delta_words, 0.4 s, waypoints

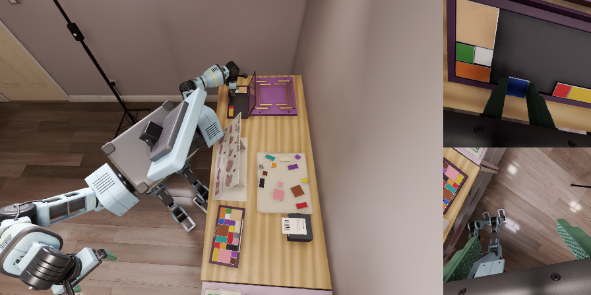R -438 780 43, 0 100 0, -73 0 -69, 110. L -13 1246 1173, -1 100 -1, -6 -1 -100, 28. Base. Camera 1310, -6 86 51, 100 7 0

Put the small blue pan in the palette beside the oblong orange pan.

R down 1 tipaway 0 L left 7 down 29 away 29 tipaway 0 close 5 B500500500
